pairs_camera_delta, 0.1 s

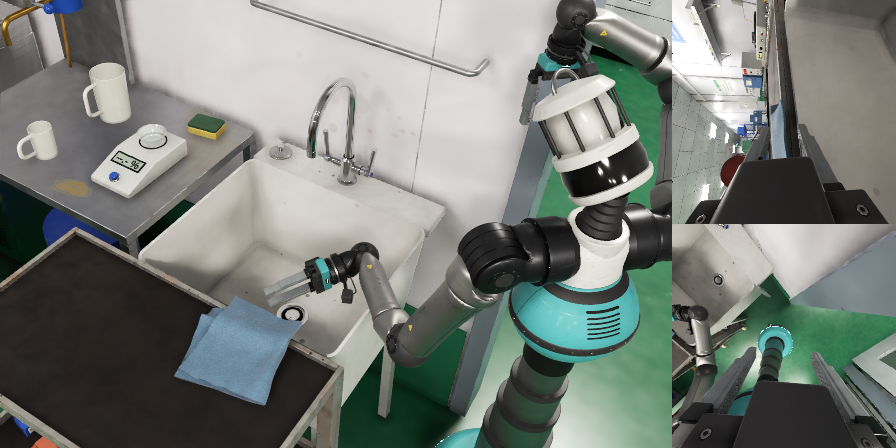R 428 -221 1419, -5 73 68, 97 -13 21, 80. L -144 161 1540, -91 38 -16, 9 56 82, 40. Camera 2072, 4 -73 -68

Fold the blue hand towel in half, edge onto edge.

R: position x=+0 y=+0 z=+0 | L: position x=-4 y=-12 z=-8 rotation rx=+3.4 ry=+1.3 rz=-1.9 grip=+5
